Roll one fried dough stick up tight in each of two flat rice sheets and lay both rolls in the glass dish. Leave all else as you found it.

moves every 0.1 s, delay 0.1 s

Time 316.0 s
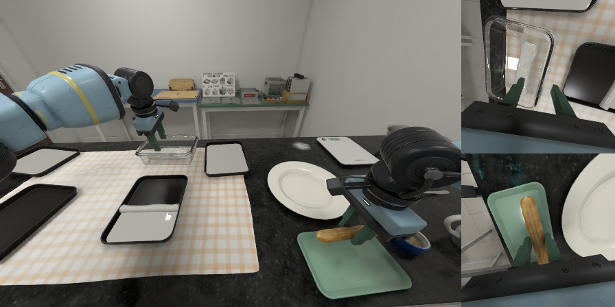C536 R568589293499600500491500600027e633529253 L435576367500598519499519402053e405529287 E500535

R495490502500503499500 L507496468497501499508e480492487
R492490502500503500500 L509497465497502498508
R491490502500504500500 L510499462496502498508
R490489503500504500500 L512499462496502498508
R489490504500503500500 L513503462496502498508
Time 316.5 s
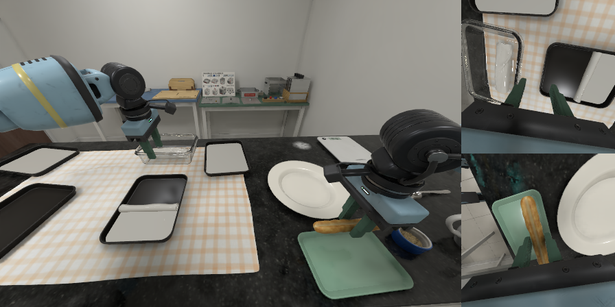C536 R565583294500600500497500600027e631525255 L440573349502599514497514401048e394526279 E500535

R487491505500503500500 L514503463497502498508e486498490
R486492505500503500500 L513502463497502498500
R485493506500503500500 L512500463497502498500
R485495505500503500500 L513501463496502498500e491498491
R484494504501503500500e488492509 L514499464496502498500
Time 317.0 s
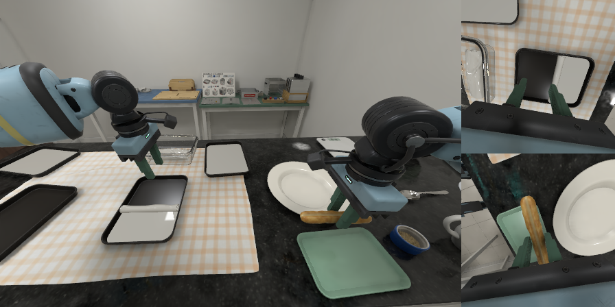C536 R558579297500600500503500600027e625522261 L447575329505599509494509401045e386527274 E500535

R485495504501503500500 L514500465497502499503
R486496505500502500500 L513499468498501499500
R486498506499502500500 L511501471497501498500
R486499507500502501500 L511501473497502498497
R487499506500502501500 L510502475
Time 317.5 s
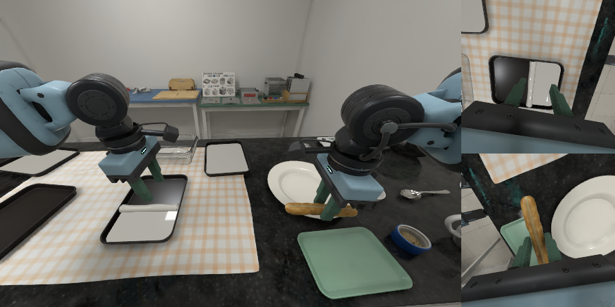C536 R549576299500600500508500600027e618517266 L454574310508600504492504400048e383524270 E500535

R488498505500502500500 L510502476498501499500
R488498504 L510502478498501499500e500496499
R489499504501501500500 L509503481498501499500
R494500503 L506502488
R498501501500501500500 L502502496499500500503
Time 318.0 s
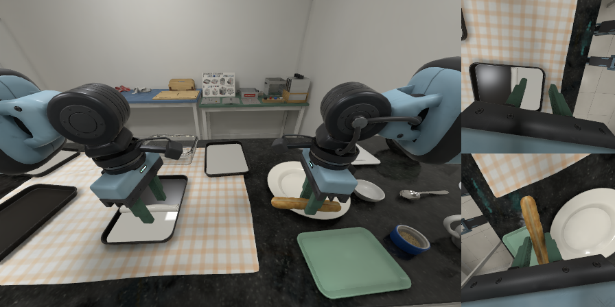C536 R543576302500600501511499599027e613516271 L459576298510600500489502401045e382524270 E500535

R500500500 L501500500
L500500500500500500497
hold
hold
hold
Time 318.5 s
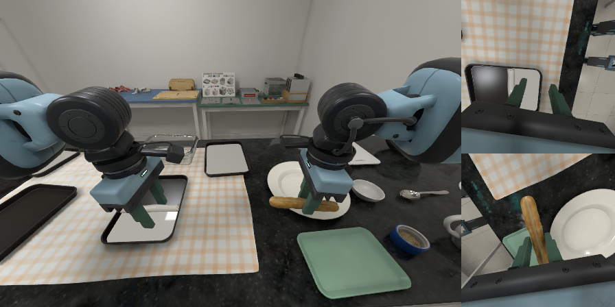C536 R542576302500600501511499599027e612516271 L460576297510600500489501401046e382524270 E500535

hold
B500501500
L500500500500500500503 B499503500
B499505500
L499500500500500500497 B499507500
B499508500
B498510500
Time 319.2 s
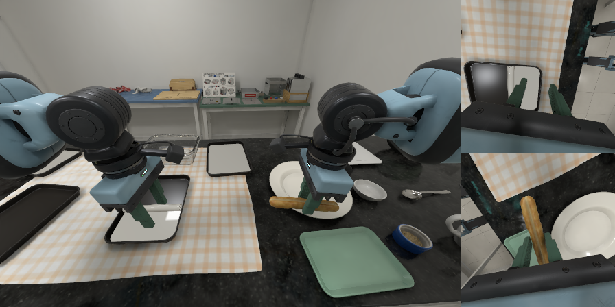C536 R542576302500600501511499599027e613516271 L460576297510600500489501401045e383524270 E500535

B498511500
B498512500
B497514500
B497516500
B497517500
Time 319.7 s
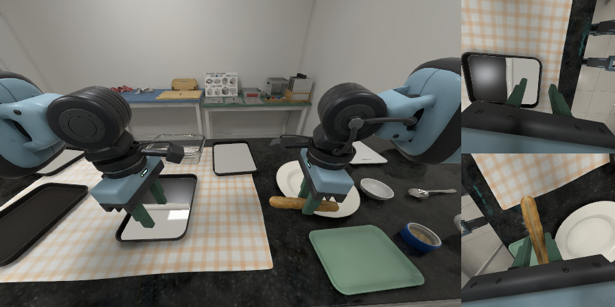C536 R542576302500600501511499599027e613516271 L460576297510600500489501401045e383524270 E500535

B496519500
B496520500
B496521500
B496523500
B496524500
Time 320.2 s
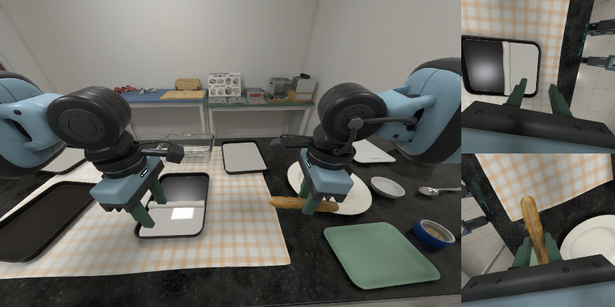C536 R542576302500600501511499599027e613516272 L460576297510600500489501401045e383524270 E500535

B495525500
B495527500
B495528500
B494529500
B494530500
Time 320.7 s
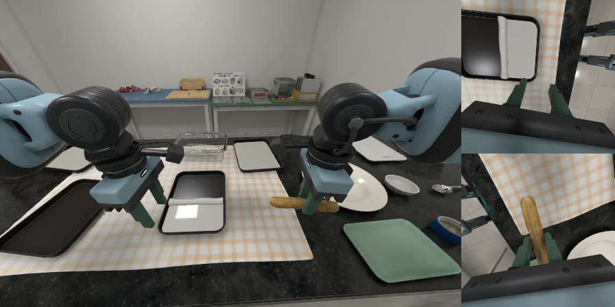C536 R542576302500600501511499599027e614516272 L460576297510600500489501401045e384524270 E500535

B494531499
B494532499
B494534500
B494535500
B493535500
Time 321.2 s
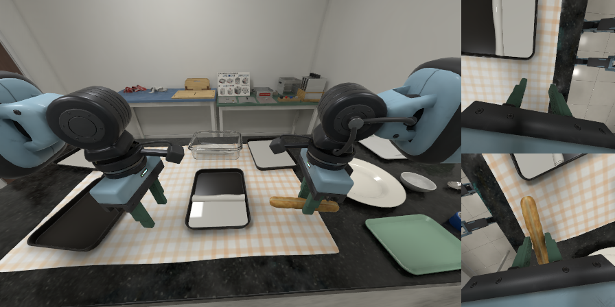C536 R542576302500600501511499599027e614516272 L460576297510600500489501401045e384524270 E500535

B493535500
B493536500
B493538500
B493538500
B493538500
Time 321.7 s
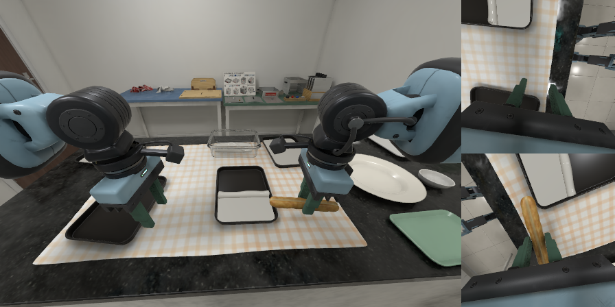C536 R542576302500600501511499599027e614516272 L460576297510600500489501401045e384524270 E500535

B493539500
B493540500
B492540500
B492540500
B492541500
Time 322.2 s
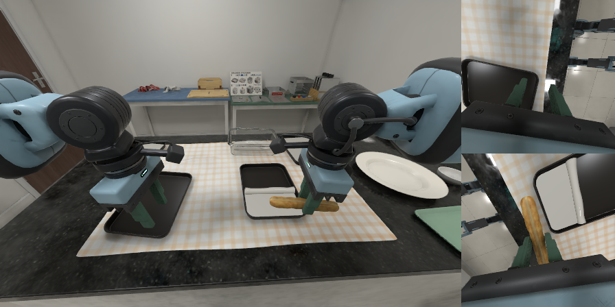C536 R542576302500600501511499599027e615516272 L460576297510600500489501401045e385524270 E500535

B493541500
B493541499
B492541499
B492541500
B492541500
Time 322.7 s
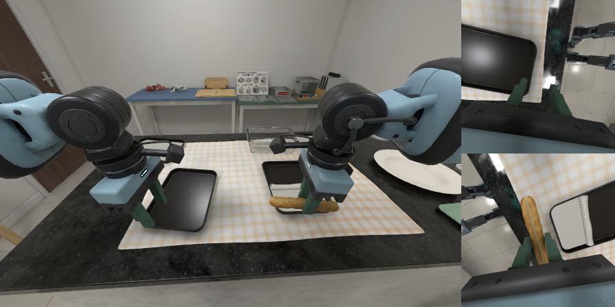C536 R542576302500600501511499599027e615516272 L460576297510600500489501401045e384524270 E500535

B492541500
B493540500
B493540500
B492540500
B492540500
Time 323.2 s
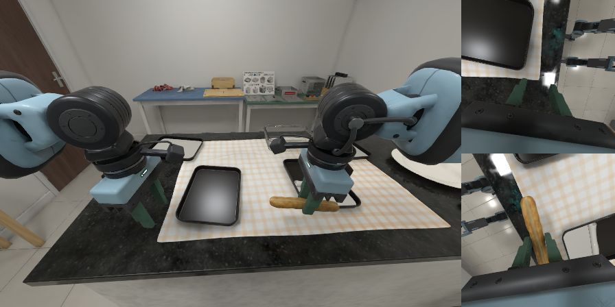C536 R542576302500600501511499599027e614516272 L460576297510600500489501401045e384524270 E500535

B493539500
B493539500
B493539500
B493538500
B493537500
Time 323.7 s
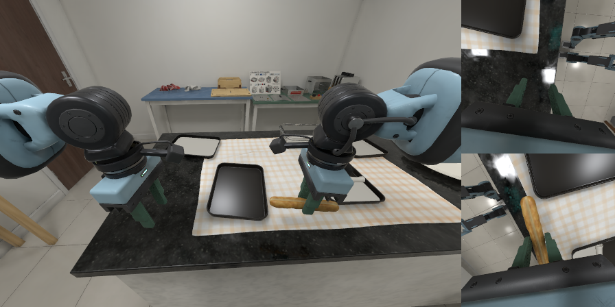C536 R542576302500600501511499599027e614516272 L460576297510600500489501401045e384524270 E500535

B493536500
B493535499
B494535499
B494534500
B494533500
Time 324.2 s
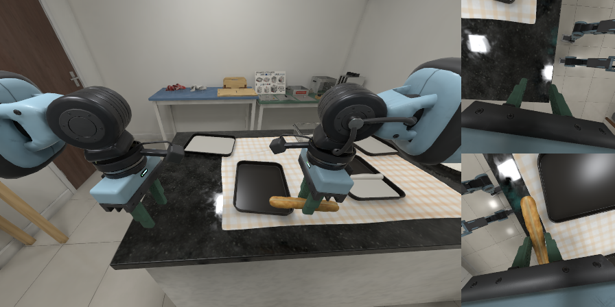C536 R542576302500600501511499599027e614516272 L460576297510600500489501401045e384524270 E500535

B494532500
B494531500
B494529500
B494528500
B495527500
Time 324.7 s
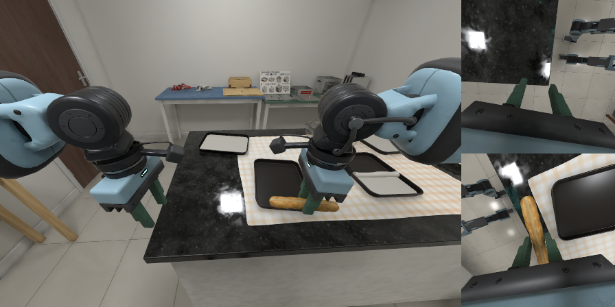C536 R542576302500600501511499599027e614516272 L460576297510600500489501401045e384524270 E500535

B495526500
B495525500
B496524500
B496523500
B496521500
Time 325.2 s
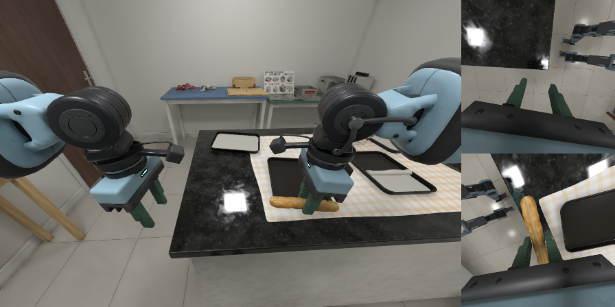C536 R542576302500600501511499599027e614516272 L460576297510600500489501401045e384524270 E500535

B496519500
B497518500
B497517500
B497515500
B497513500
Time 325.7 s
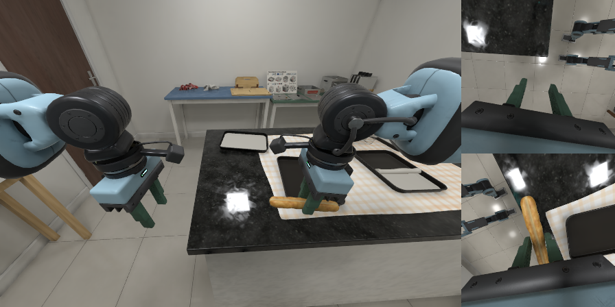C536 R542576302500600501511499599027e613516271 L460576297510600500489501401045e383524270 E500535

B498512500
B498511500
B499509500
B499507500
B499505500
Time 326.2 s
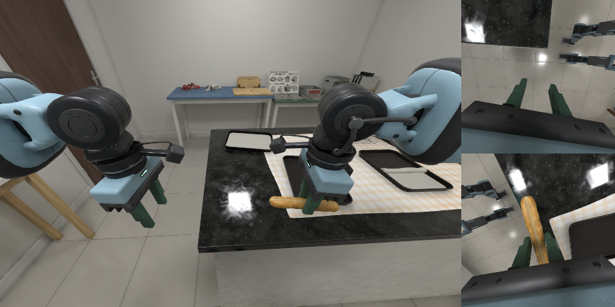C536 R542576302500600501511499599027e613516271 L460576297510600500489501401045e383524270 E500535

B499504500
hold
B500501499
B500502498
B500503496
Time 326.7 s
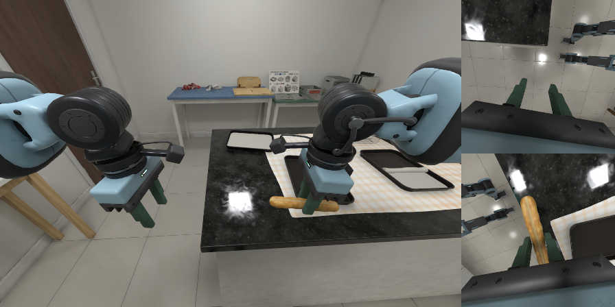C536 R542576302500600501511499599027e612516271 L460576297510600500489501401045e382524270 E500535

B500505493
B499508490
B499510487
B500512485
B500514482
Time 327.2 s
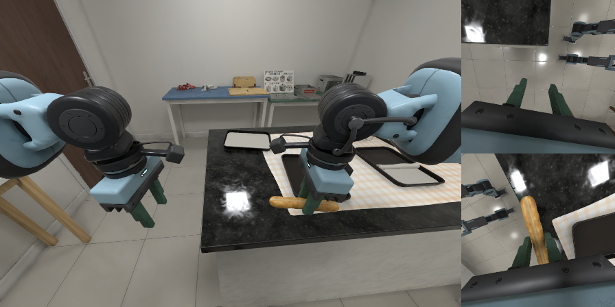C536 R542576302500600501511499599027e612516272 L460576297510600500489501401045e382524270 E500535

B500516479
B500518477
B500520474
B499522472
B499523469
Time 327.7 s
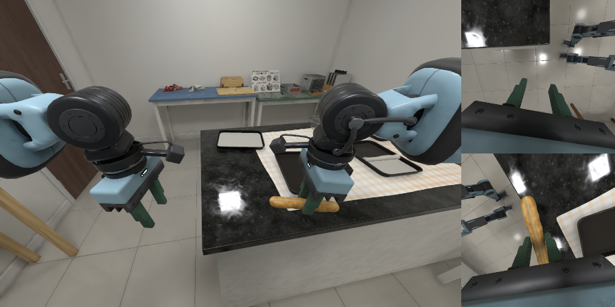C536 R542576302500600501511499599027e613516273 L460576297510600500489501401045e383524269 E500535

B500525467
B500527465
B500529463
B500530461
B500531459
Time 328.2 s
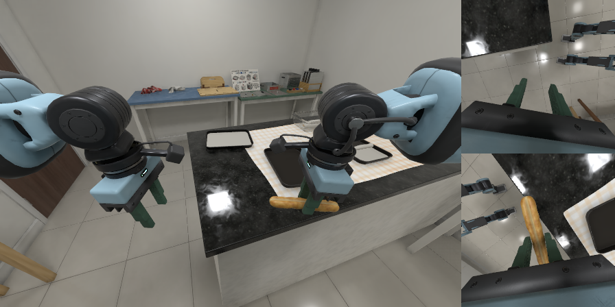C536 R542576302500600501511499599027e613516273 L460576297510600500489501401045e383524268 E500535

B500532457
B500534455
B501535454
B501536453
B500537452
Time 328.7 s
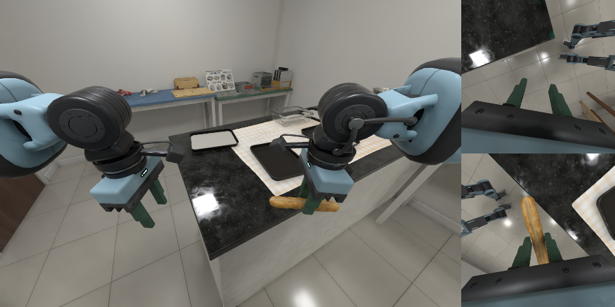C536 R542576302500600501511499599027e613516273 L460576297510600500489501401045e383524268 E500535

B500538450
B500539449
B500539449
B501540448
B501540448
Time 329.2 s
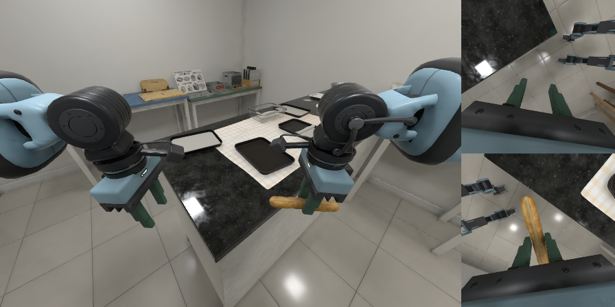C536 R542576302500600501511499599027e613516274 L460576297510600500489501401045e383524268 E500535

B501540447
B500540447
B500541447
B500540448
B501540448
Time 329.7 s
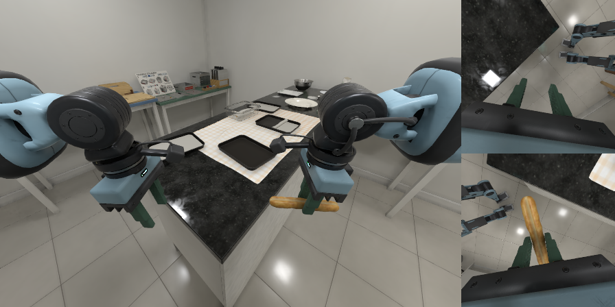C536 R542576302500600501511499599027e613516274 L460576297510600500489501401045e383524268 E500535

B501540448
B500539448
B500539449
B500538450
B501537451
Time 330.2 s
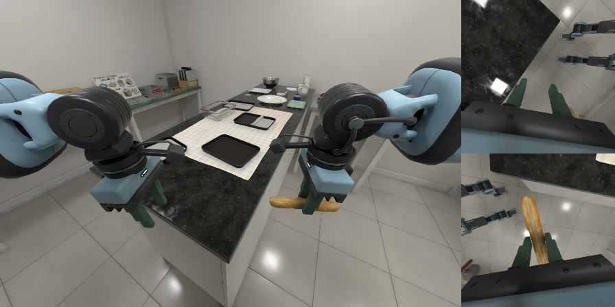C536 R542576303500600501511499599027e613516274 L460576297510600500489501401045e383524268 E500535

B501536452
B500536454
B500535455
B500533457
B500532458
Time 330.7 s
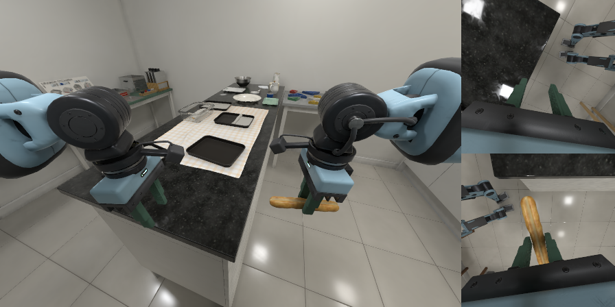C536 R542576303500600501511499599027e613516273 L460576297510600500489501401045e383524268 E500535

L501500501 B500530460
B500529462
B500527464
B500526466
B500524468
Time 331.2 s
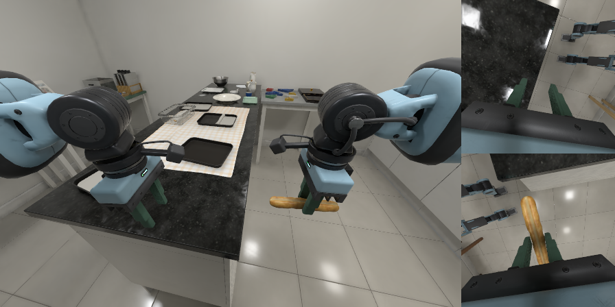C536 R542576302500600501511499599027e613516273 L460576297510600500489501401045e383524269 E500535

B500522471
B499521473
B499519476
B500517478
B500514481
